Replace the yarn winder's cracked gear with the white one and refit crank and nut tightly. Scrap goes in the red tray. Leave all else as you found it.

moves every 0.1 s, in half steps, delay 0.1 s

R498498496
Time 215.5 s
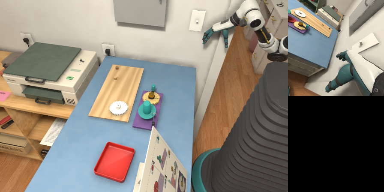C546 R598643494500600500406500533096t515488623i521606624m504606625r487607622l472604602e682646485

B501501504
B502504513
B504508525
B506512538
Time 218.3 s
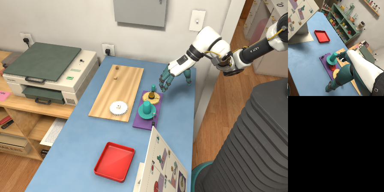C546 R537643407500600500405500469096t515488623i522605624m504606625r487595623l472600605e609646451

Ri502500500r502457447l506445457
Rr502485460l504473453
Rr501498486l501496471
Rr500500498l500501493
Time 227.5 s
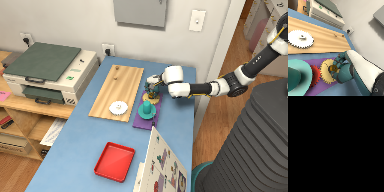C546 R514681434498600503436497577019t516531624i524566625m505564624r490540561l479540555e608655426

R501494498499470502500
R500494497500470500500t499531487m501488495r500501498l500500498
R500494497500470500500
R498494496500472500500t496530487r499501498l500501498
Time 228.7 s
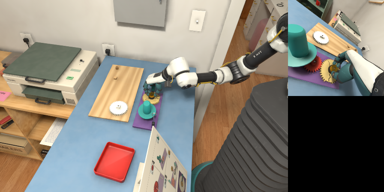C546 R514681434497600501406497534019t513531624i524566625m506565625r490543556l478542551e615651443

hold
Rt502520493i498490497
hold
R502496501
hold
Rt503523492i498489496m500489495
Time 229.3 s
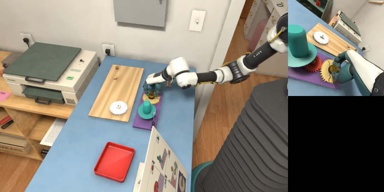C546 R514681434497600501406497534020t512530624i524565625m506565625r490543556l478542551e615651444

Rt504526490i498487495m500487494
Rt505529488i497485495m500486494
Rt505531487i497485495m499485494
R500494500500488500500t504525490i497488496m499489495
R500494500500466500500t504521493i498490497m500491496
R500494503502440501500t503518495i498492498m501492497
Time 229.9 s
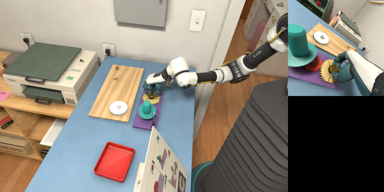C546 R514681434497600501406497534019t513530624i524565625m506565624r490543556l478542551e615651445

R500496503502418501500t502515495i499493498m501494497
R500496500500406500500t500514496m500495498
R500496500498406499500t499513496
R498496499497410500500t499511497m500495498
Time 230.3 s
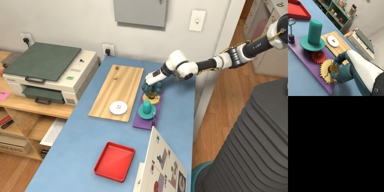C546 R514681435497600500402497482021t516530624i524566625m506565624r490543556l478542551e615640463

R498496499499414502500i498493498
R498496499500416500500t499510497
R500496500500414500500m500496499
R498496499498414499500
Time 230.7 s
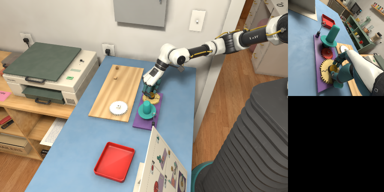C546 R513681435498600498429497430021t516530624i524567625m506565624r490543556l478542551e608629472

R498496499498410499500
R500496497500404500500
R500496497499412502500i499493498
R501496496498426499500t498509497
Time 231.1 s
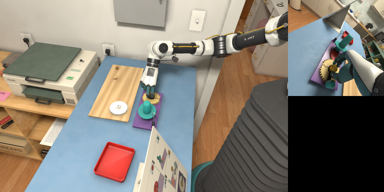C546 R513681435499600497483497402021t516530624i523567625m506565625r490543556l478542551e593630462

R502496497498450499500
hold
hold
hold
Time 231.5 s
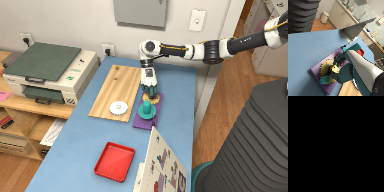C546 R513681435500600496518496402021t515530624i523567625m506565625r490543556l478542551e583630453

hold
Rt499508499i499495499m501497499
R502496497t499506499i500496499
R503496495
